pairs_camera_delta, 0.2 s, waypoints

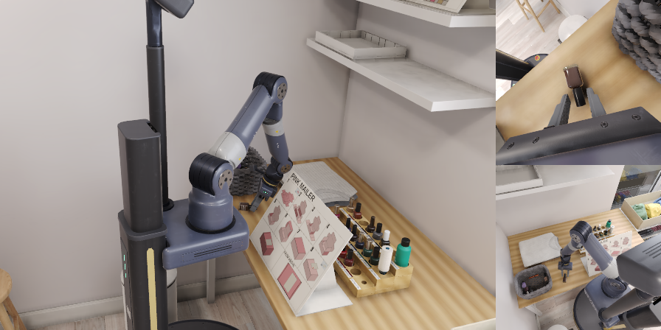R 24 164 1984, -47 77 43, 11 -43 90, 34. Base. Camera 1034, 4 -90 -44

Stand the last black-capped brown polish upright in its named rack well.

position x=+1 y=-1 z=-1 rotation rx=+0.6 ry=-3.0 rz=+6.4 | base forward=+0 left=+0 turn_left=+0.0
